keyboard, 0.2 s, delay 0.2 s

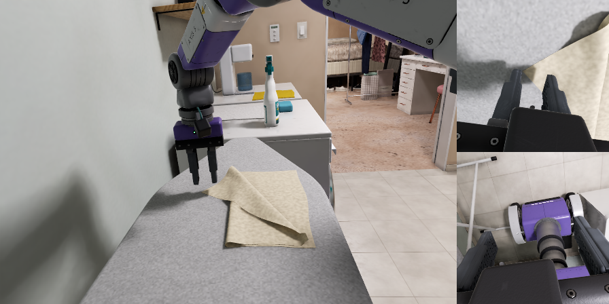R 439 113 513, 0 100 0, 100 0 -10, 94. L -76 268 579, 0 100 0, 100 0 2, 28. Camera 1185, -3 35 94, 100 10 0

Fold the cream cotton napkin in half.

L> a1 f13 s1 q1 l1
